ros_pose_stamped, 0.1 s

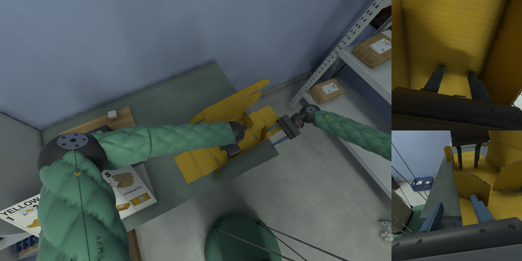R 529 -311 827, -4 94 -34, 99 8 11, 58. L 575 -93 815, 0 1 -100, -100 -2 0, 50. Base. Camera 393 127 1655, 37 -14 -92, -43 -90 -3
right_pose: {position: {x: 0.5288, y: -0.3107, z: 0.8271}, orientation: {x: -0.532, y: -0.624, z: -0.421, w: 0.388}}
right_gripper: {position: 0.0582}
left_pose: {position: {x: 0.5753, y: -0.0928, z: 0.8149}, orientation: {x: -0.713, y: 0.701, z: 0.002, w: 0.002}}
left_gripper: {position: 0.0504}
base: {forward: 0.0000, left: 0.0000, turn_left: 0.000}

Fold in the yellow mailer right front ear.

right_pose: {position: {x: 0.5396, y: -0.2981, z: 0.8283}, orientation: {x: -0.533, y: -0.624, z: -0.421, w: 0.387}}
right_gripper: {position: 0.0584}
left_pose: {position: {x: 0.5761, y: -0.0926, z: 0.8086}, orientation: {x: -0.713, y: 0.701, z: 0.002, w: 0.002}}
base: {forward: 0.0000, left: -0.0001, turn_left: 0.000}
